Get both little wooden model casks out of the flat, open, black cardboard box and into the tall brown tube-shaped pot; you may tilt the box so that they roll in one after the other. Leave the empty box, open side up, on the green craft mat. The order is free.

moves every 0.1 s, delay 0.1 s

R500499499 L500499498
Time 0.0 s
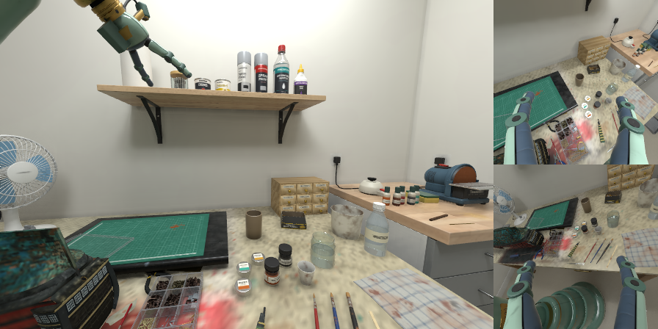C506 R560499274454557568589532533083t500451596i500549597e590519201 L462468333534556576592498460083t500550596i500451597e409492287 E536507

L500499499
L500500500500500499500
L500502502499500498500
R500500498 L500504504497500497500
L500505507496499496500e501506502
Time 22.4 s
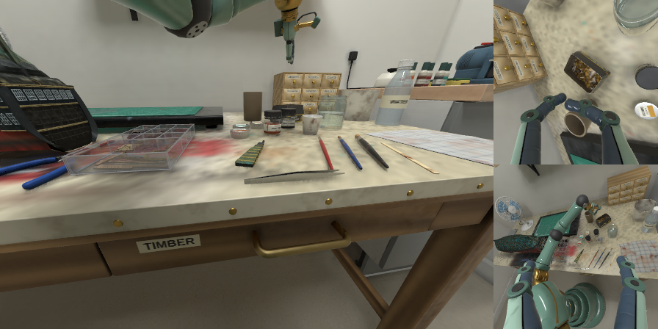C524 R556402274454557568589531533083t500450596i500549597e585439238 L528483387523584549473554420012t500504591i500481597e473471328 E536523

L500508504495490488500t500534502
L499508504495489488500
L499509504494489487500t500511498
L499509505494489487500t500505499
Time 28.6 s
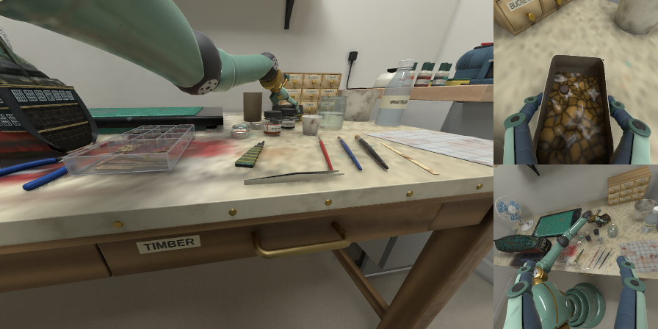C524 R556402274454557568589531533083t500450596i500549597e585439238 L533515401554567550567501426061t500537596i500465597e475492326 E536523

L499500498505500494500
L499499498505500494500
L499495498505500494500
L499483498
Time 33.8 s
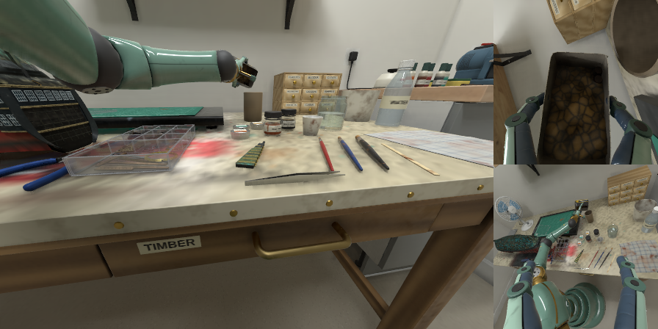C524 R556403274454557568589531533083t500450596i500549597e585439238 L493486408524495597458589515061t500538596i500467597e439491320 E536523

L505497493515498513500
L505497493515498513500
L506498494514497513500
L507498494512496514500
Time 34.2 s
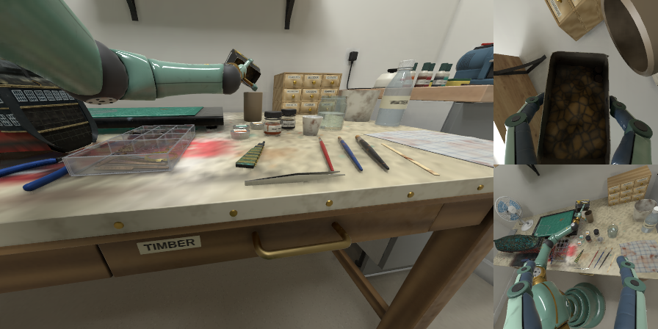C524 R556403274454557568589531533083t500450596i500549597e585439238 L496486406523479595441575531061t500538596i500467597e441494320 E536523

L507498494511496514500e507501503
L507497494511496514500
L506497495511495514500
L506498495509495514500
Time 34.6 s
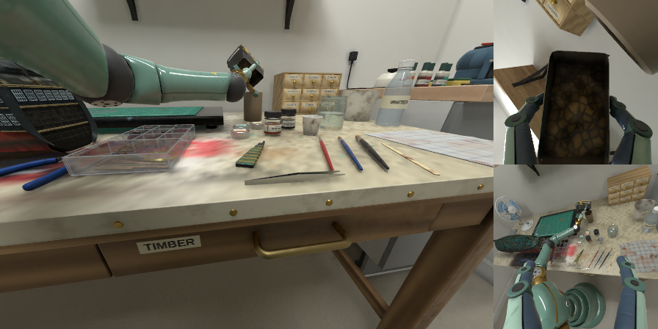C524 R556402274454557568589531533083t500450596i500549597e585439238 L499486404523469592425555537061t500538596i500466597e442495320 E536523

L506498495508495513500
L506498495508495513500
L506499496507494513500
L505499497506494512500
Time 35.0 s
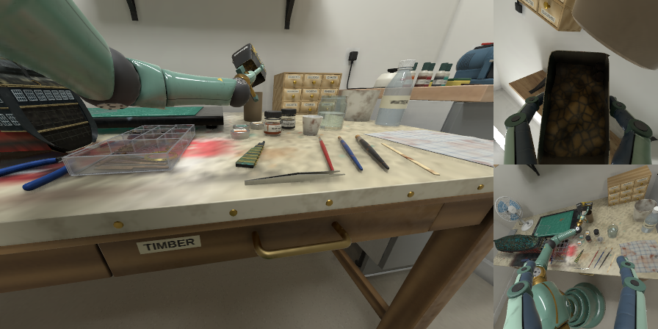C524 R556402274454557568589531533083t500450596i500549597e585439238 L501486403523463590413534536061t500538596i500466597e444496321 E536523

L505500497506495512500
L505500497505495511500
L505500497505495511500
L504500497504495511500
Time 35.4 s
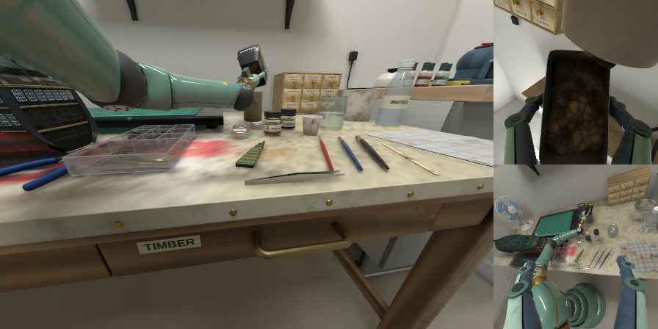C524 R556402274454557568589531533083t500450596i500549597e585439238 L503487402522460589406516531061t500538596i500466597e446497321 E536523

L504500497504495511500
L504499498504495510500
L504498498504495509500
L503497498503496509500
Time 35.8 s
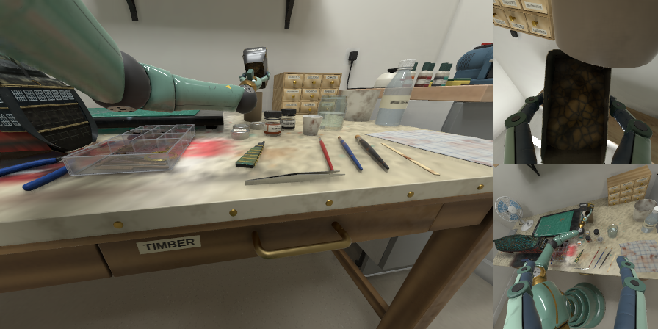C524 R556402274454557568589531533083t500450596i500549597e585439238 L505488401522459588403499524061t500538596i500466597e448497322 E536523

L503497498503496510500
L503497498503496509500
L503497499502497507500
L501497499501498504500
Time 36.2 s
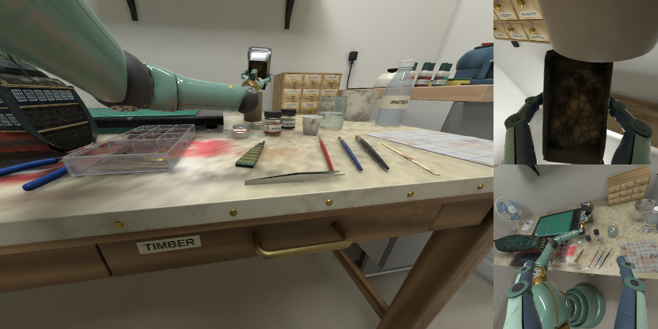C524 R556402274454557568589531533083t500450596i500549597e585439238 L506488401523458588403485518061t500538596i500466597e449497322 E536523

hold
hold
hold
L500494498
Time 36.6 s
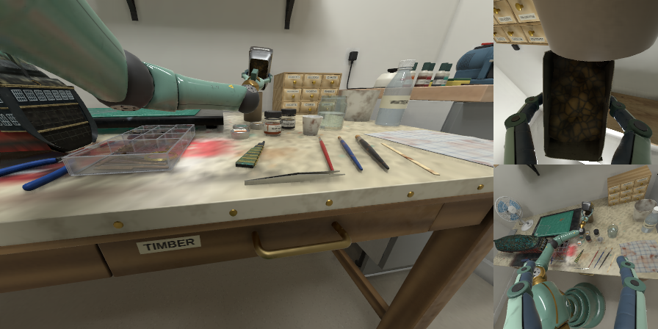C524 R556402274454557568589531533083t500450596i500549597e585439238 L506488401522459588403482516061t500538596i500466597e449497322 E536523

L501490498e502495502
L500489498e502494503
L500490499501500500500
L500493499
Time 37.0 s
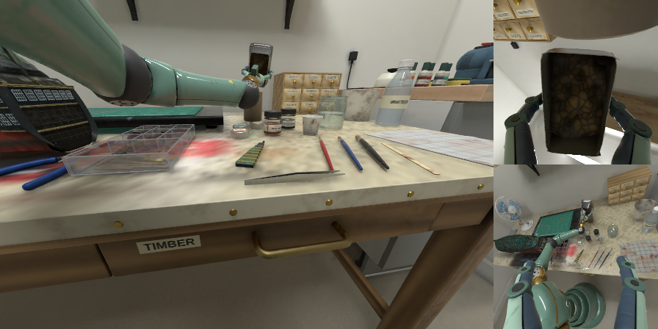C524 R556402274454557568589531533083t500450596i500549597e585439238 L506485401522458588403482516061t500538596i500466597e448495322 E536523

hold
hold
L500497499500501498500
L499496499499502495500
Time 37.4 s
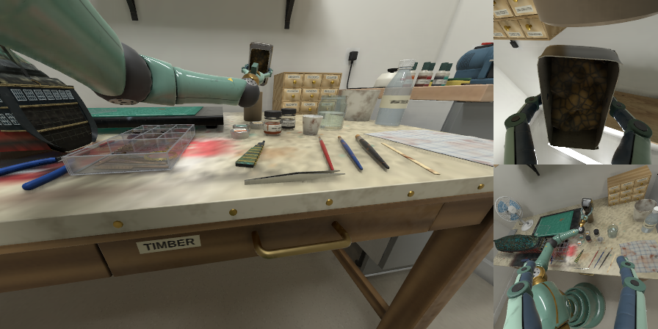C524 R556402274454557568589531533083t500450596i500549597e585439238 L506484401523458588403483517061t500538596i500466597e448495323 E536523

L499496500497504492500
L498495500496506489500
L497494501495507487500t500463492i500546480
L497493501494508485500
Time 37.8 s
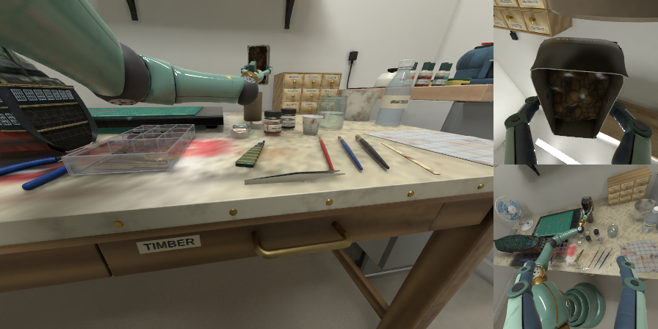C524 R556402274454557568589531533083t500450596i500549597e585439238 L506483402523460589403497524061t500538596i500466597e448495322 E536523

L497493501494508484500
L497494501494508484500
L497494501493508485500
L496494501492507485500
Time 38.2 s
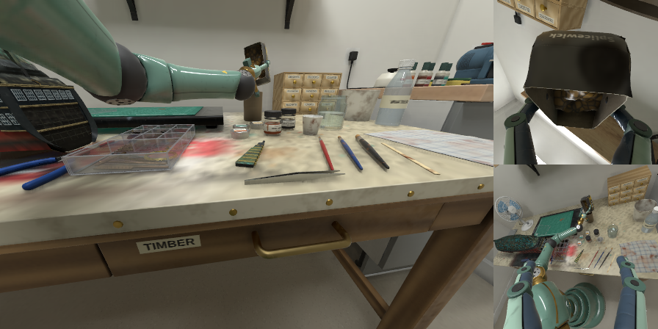C524 R556402274454557568589531533083t500450596i500549597e585439238 L505482403525463590408519533061t500538596i500466597e447495322 E536523

L497494500491505485500
L497494500489504486500
L497494501488504487500
L497494501488504487500
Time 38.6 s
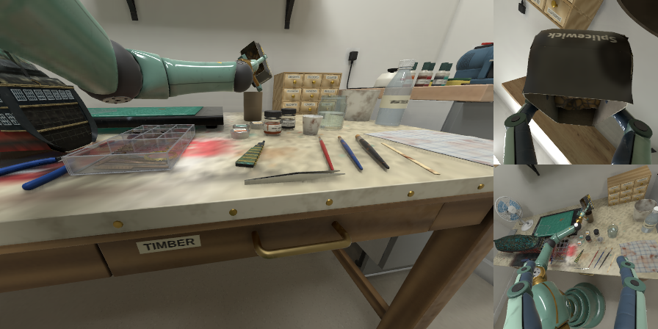C524 R556402274454557568589531533083t500450596i500549597e585439238 L503480404525473593419547535061t500538596i500466597e445494322 E536523

L497495501488503487500e499492501
L497495501488503487500
L497495500488503486500
L497495500487503486500
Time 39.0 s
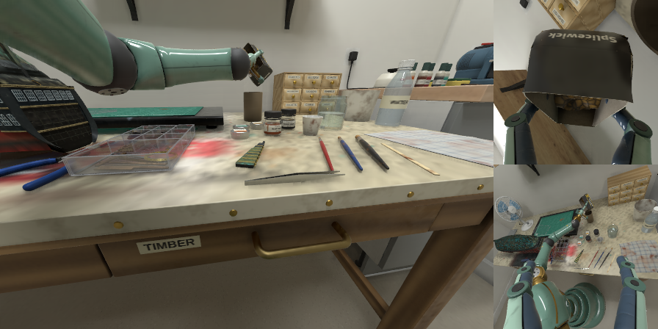C524 R556402274454557568589531533083t500450596i500549597e585439238 L502480405525484596430566529061t500538596i500466597e444491322 E536523

L497494501487503487500
L498494501488503487500
L500495499488502487500
L502495498487501487500
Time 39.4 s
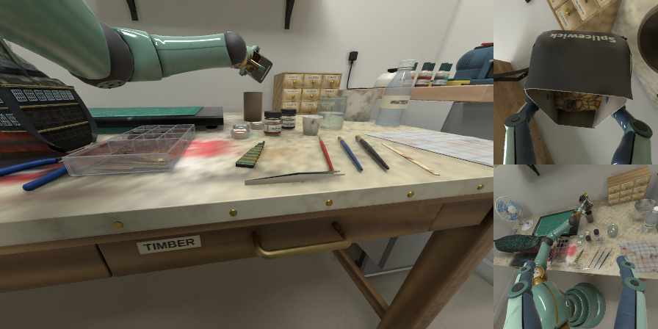C524 R556402274454557568589531533083t500450596i500549597e585439238 L501479406528499596449585515061t500538596i500466597e443489322 E536523

L504494497486500487500
L506494496486499487500
L507495496487499487500
L507495496487499487500
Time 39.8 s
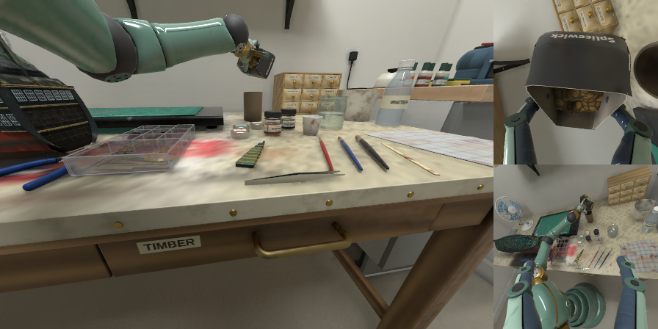C524 R556402274454557568589531533083t500450596i500549597e585439238 L502478406529513595464593498061t500538596i500466597e444486323 E536523

L507494496487498488500
L507495496486498488500
L507495495486499487500e510493504
L507495495487499487500
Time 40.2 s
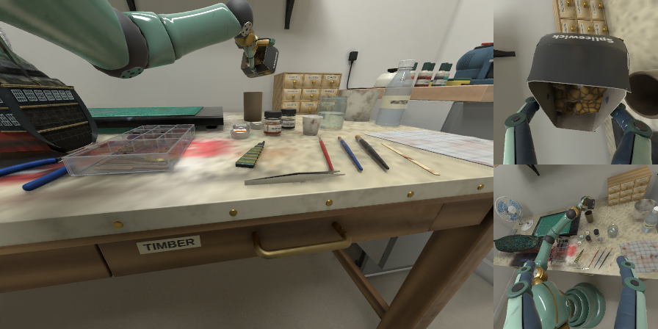C524 R556403274454557568589531533083t500450596i500549597e585439238 L506477405531529591485596475061t500538596i500466597e448485324 E536523

L506494496487498487500
L506495496487499487500
L507495496487499487500
L507495496486498488500
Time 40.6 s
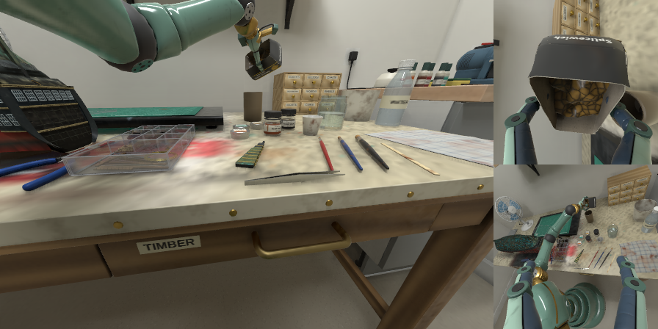C524 R556403274454557568589531533083t500450596i500549597e585439238 L509476404536540584504589455061t500538596i500466597e451483326 E536523

L507495495486498488500
L508497495487497488500
L509500494487495488500
L511502493487494488500
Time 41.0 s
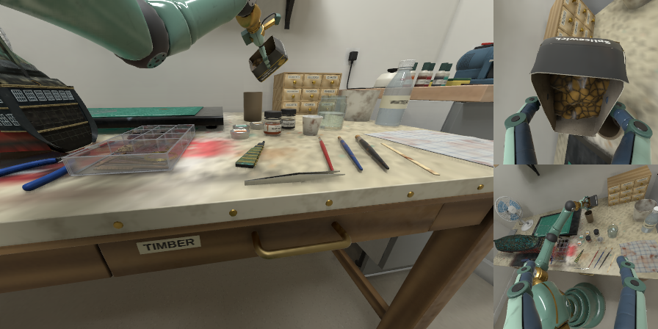C524 R556403274454557568589531533083t500450596i500549597e585439238 L512476402540551576521576438061t500538596i500466597e456481327 E536523

L512503493487493489500
L512504493487492489500
L512504492487492489500
L512505492487492489500
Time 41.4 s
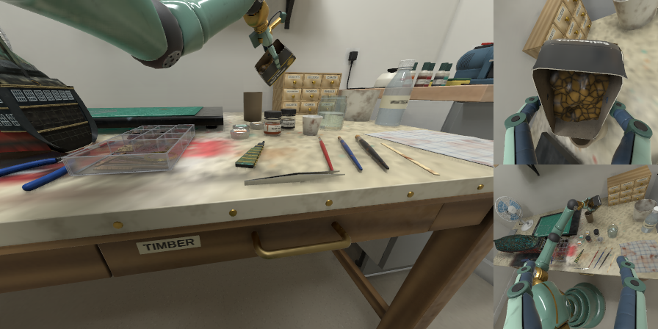C524 R556403274454557568589531533083t500450596i500549597e585439238 L517478400542559569540557428061t500538596i500466597e461481327 E536523

L512505493487492489500
L512505493487492490500
L512504492487492490500e512497500
L512505492488492489500
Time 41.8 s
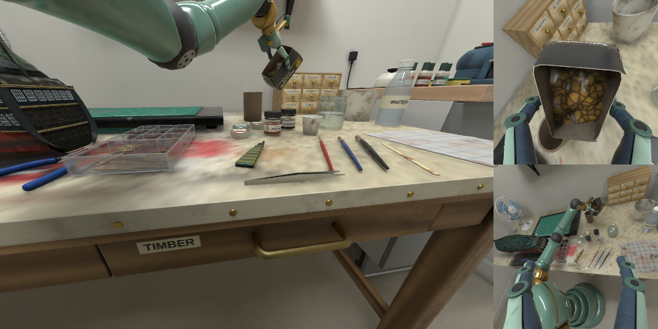C524 R556403274454557568589531533083t500450596i500549597e585439238 L523482397543566562556534425061t500538596i500466597e466482328 E536523

L510509493488491489500
L510516495488491489500
L507525497491492490500
L503532498494493492500
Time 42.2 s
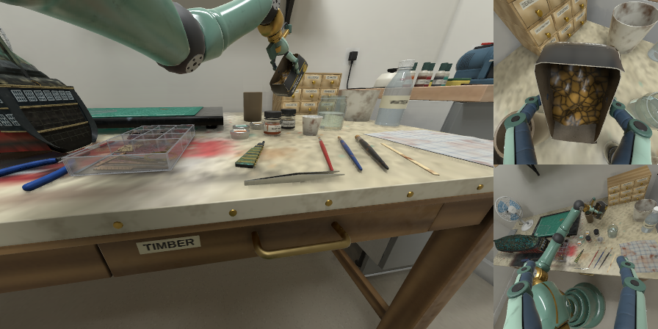C524 R556403274454557568589531533083t500450596i500549597e585439238 L527486396546569556568513428061t500538596i500466597e470483328 E536523

L501528499496494494500
L500518499498496496500
L500507498
hold
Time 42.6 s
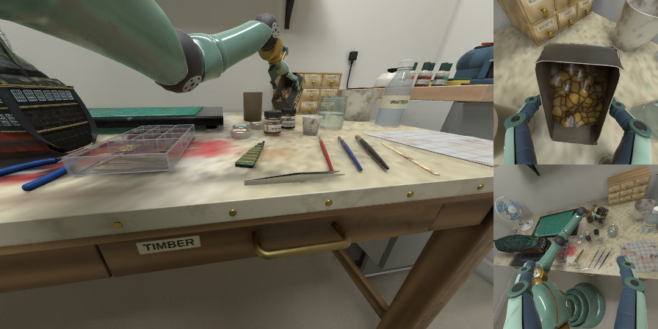C524 R556403274454557568589531533083t500450596i500549597e585439238 L528499396548569555575501434061t500538596i500466597e469490327 E536523

hold
L495503494
L491508489
L489510487
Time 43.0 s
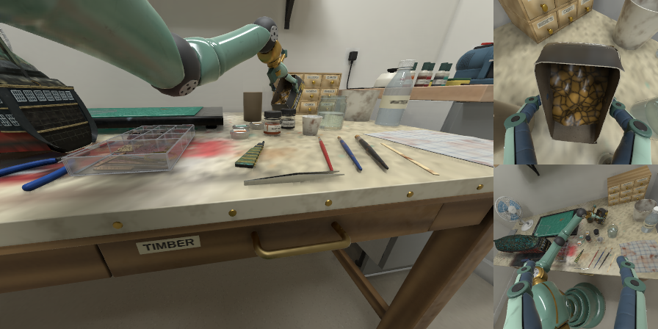C524 R556403274454557568589531533083t500450596i500549597e585439238 L527501395548568555575501434061t500538596i500466597e467492326 E536523

L491510488
L496509494
L501506500
L506504505
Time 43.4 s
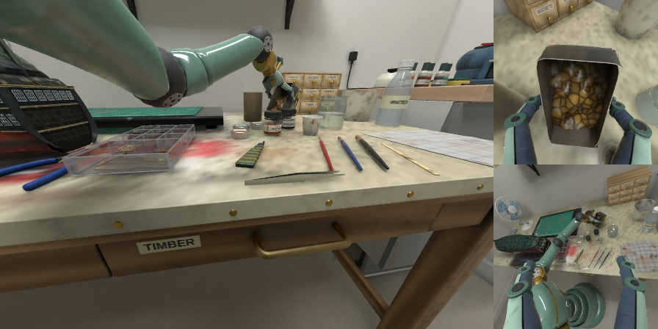C524 R556403274454557568589531533083t500450596i500549597e585439238 L524506392548568555575501434061t500538596i500466597e461496325 E536523

L509502508
L510503510
L509504510
L509506510
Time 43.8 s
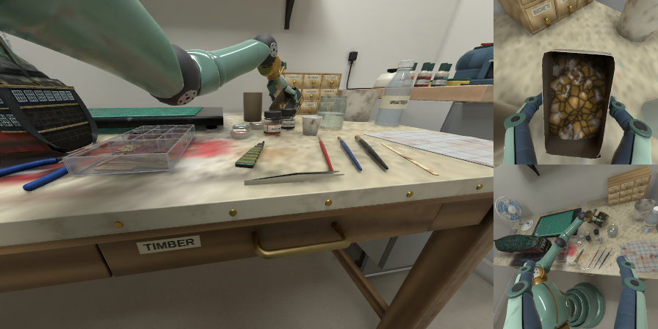C524 R556403274454557568589531533083t500450596i500549597e585439238 L528508396548569555575501434061t500538596i500466597e467495326 E536523

L508508509
L508508508
L507508507
L506507506
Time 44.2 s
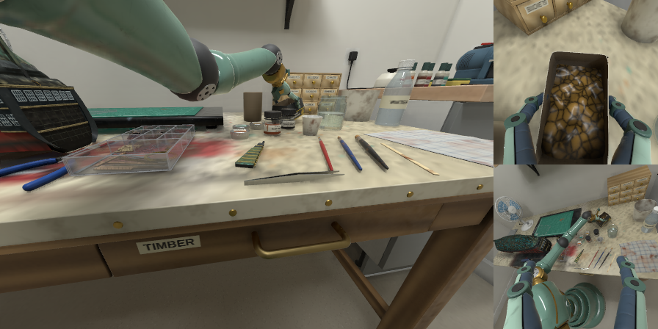C524 R556403274454557568589531533083t500450596i500549597e585439238 L532512401547569555575501434061t500537596i500466597e475493326 E536523

L505507504
L503503501
L500500499500499499500
hold
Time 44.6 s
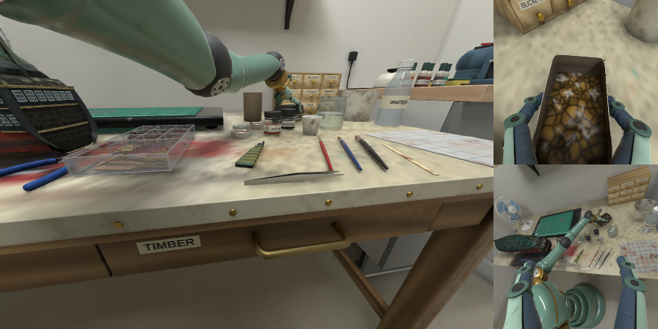C524 R556403274454557568589531533083t500450596i500549597e585439238 L534515403547568555575501434061t500537596i500465597e480492325 E536523

hold
L499500498503500497500
L499500498505500495500
L498500497506500494500
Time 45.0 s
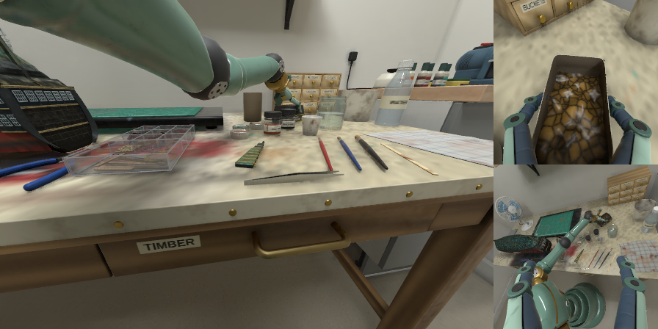C524 R556403274454557568589531533083t500450596i500549597e585439238 L534515403548567557576501435061t500537596i500465597e479493325 E536523

L498499497507500493500
L498495497507500493500e488508499
L498488497507501493500e488504500
L497474496507501493500
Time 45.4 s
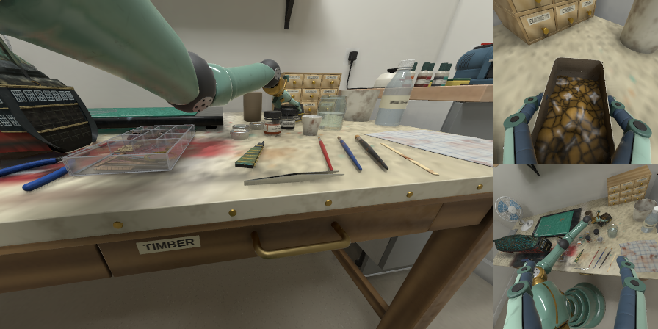C524 R556403274454557568589531533083t500450596i500549597e585439238 L534515403553557563576501435061t500537596i500465597e473498324 E536523

L496461496507500495500
L493451497506500499500
L489448499506500504500
L483447501506500508500
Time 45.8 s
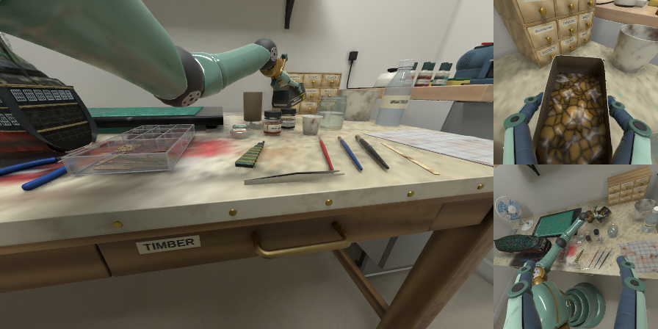C524 R556402274454557568589531533083t500450596i500549597e585439238 L531498402556547568575504434061t500537596i500465597e468496325 E536523

L478450503506500511500
L470464503508499514500
L463480503509499516500
L458492503509500517500e476494499
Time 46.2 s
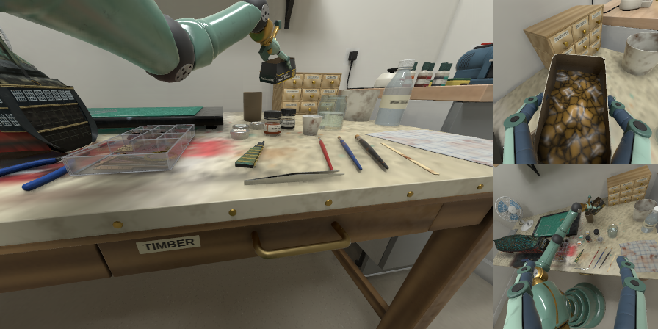C524 R556402274454557568589531533083t500450596i500549597e585439238 L520481404547549574573525437061t500537596i500465597e465486327 E536523

L457498503509500517500e473496497
L457500503509499517500e474498496
L458499503510499517500e476499495
L459499503510500517500e477499494
